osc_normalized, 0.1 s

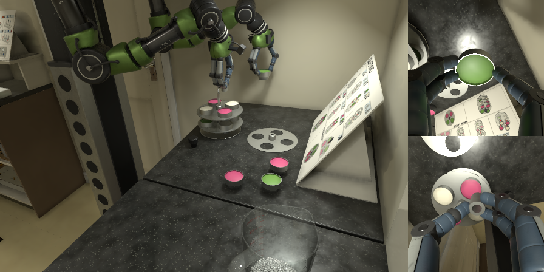R 438 46 1074, 1 4 -100, -17 -98 -4, 10, tips 0 -15 145, 12 14 146, -12 11 146. L 504 308 1050, 7 -5 -100, 67 74 1, 45, tips 0 31 145, 12 -31 146, -12 -31 146. Base. Camera 771 -762 1353, -41 78 -48, 90 43 -7

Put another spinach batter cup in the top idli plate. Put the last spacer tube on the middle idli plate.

[-0.055, 0.068, 0.000, -0.002, 0.002, 0.042, 1.00, 0.000, 0.000, 0.000, 0.000, 0.000, 0.000, 0.000, 0.000, 0.000, -0.056, 0.002, 0.000, 0.001, -0.001, -0.007, 0.52, 0.000, 0.000, 0.000, 0.000, 0.000, 0.000, 0.000, 0.000, 0.000, 0.000, 0.000, 0.000]
